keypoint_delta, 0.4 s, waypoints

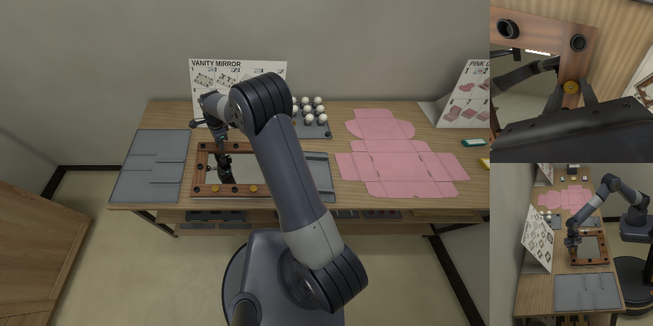R -110 657 510, 0 100 0, -45 0 89, 35. Base. Camera 1515, 0 85 53, 100 0 0

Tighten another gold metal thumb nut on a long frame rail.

R500500499528499538471499464 B500500500
